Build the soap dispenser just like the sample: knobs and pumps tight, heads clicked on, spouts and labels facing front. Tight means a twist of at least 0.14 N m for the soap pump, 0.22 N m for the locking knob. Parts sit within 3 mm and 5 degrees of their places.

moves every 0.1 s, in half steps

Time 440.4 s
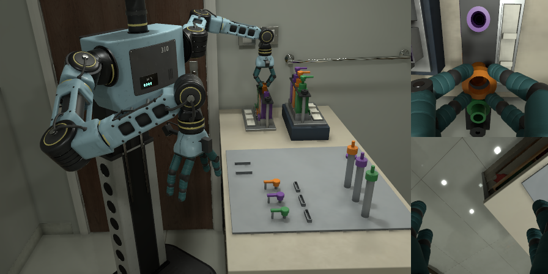C525 R489620441500600500564500577112t519434631i519566631m481566631r481434631e418594440 L564635675500600500400500501014t519516630i519486630m481483630r481515630e491561663

Li502503499m502510497r502496499
Li502503499m502510497r502496499
Li502503499m502510496r502496499
L498502499i502503499m502510496r502496499
L500504500i502503499m502510496r502496499
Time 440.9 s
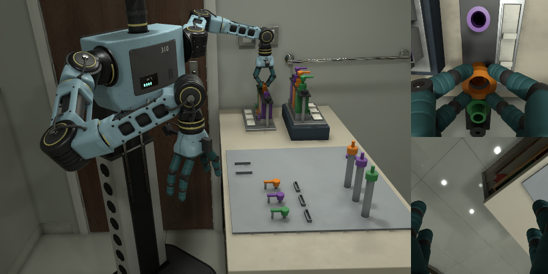C525 R489620441500600500564500577112t519434631i519566631m481566631r481434631e418594440 L564635675500600500400500501014t519516630i519486630m481483630r481515630e491561663

L499506502i502503499m502510496r502496499
L499506502i502503499m502510496r502496499
Li502503499m502510497r502496499
Li502503499m502510497r502496499
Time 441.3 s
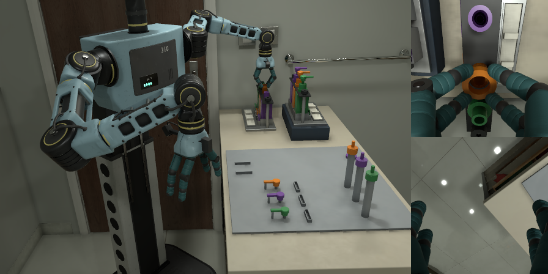C525 R489620441500600500564500577112t519434631i519566631m481566631r481434631e418594440 L565636675500600500400500501014t519516630i519486630m481483630r481515630e491561663

Li502503499m502510496r502496498
Li502503499m502510496r502496498
Li502503499m502510496r502496499
Li502503499m502510496r502496499
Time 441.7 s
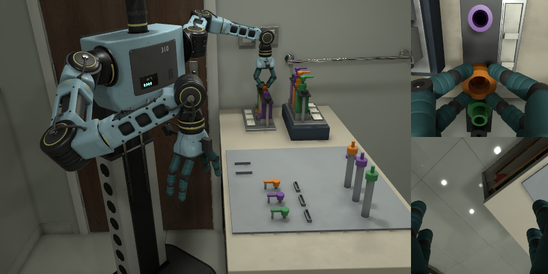C525 R489620441500600500564500577112t519434631i519566631m481566631r481434631e418594440 L565636675500600500400500501014t519516630i519486630m481483630r481515630e491561663

Li502503499m502510496r502496499
Li502503499m502510497r502496499
Li502503499m502510497r502496499
L497498501i502503499m502510497r502496499
